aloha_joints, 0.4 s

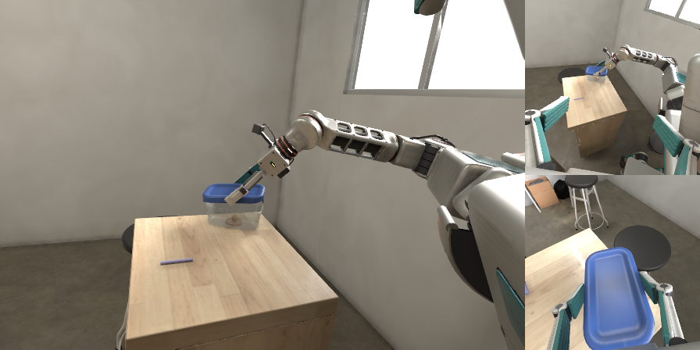R joints 148 83 -113 111 -118 67 -7, 694 -491 104, 67 9 -74, 29 -95 15, 97. L joints 138 40 -46 123 -91 82 5, 409 19 420, 25 -83 -50, -96 -27 -2, 144. Torso joints 117. Camera 339 196 355, 36 -90 -25, -91 -40 10
[2.403, 0.690, -0.799, 2.154, -1.592, 1.435, 0.095, 1.00, 2.590, 1.446, -1.974, 1.945, -2.054, 1.167, -0.114, 0.67, 0.117]

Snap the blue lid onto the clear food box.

[2.403, 0.690, -0.799, 2.154, -1.592, 1.435, 0.095, 1.00, 2.581, 1.447, -1.978, 1.947, -2.057, 1.154, -0.107, 0.60, 0.117]
